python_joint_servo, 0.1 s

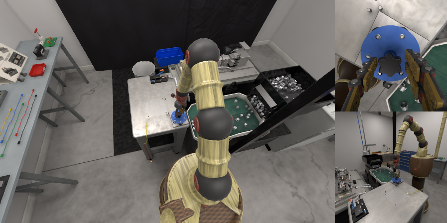R joints 12 42 15 105 0 18 139, 555 -105 91, 0 0 -100, 48 -88 0, 53. Torso joints 411. Base. Camera 46 168 1038, 50 -17 -85, -32 -95 0
arm.servo_j([0.201, 0.724, 0.255, 1.836, 0.007, 0.323, 2.430])
arm.gripper.move(0.053)
torso.move(0.411)
base.move(0.000, 0.000, 0.000)

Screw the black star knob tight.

arm.servo_j([0.201, 0.722, 0.255, 1.839, 0.006, 0.321, 2.431])
arm.gripper.move(0.056)
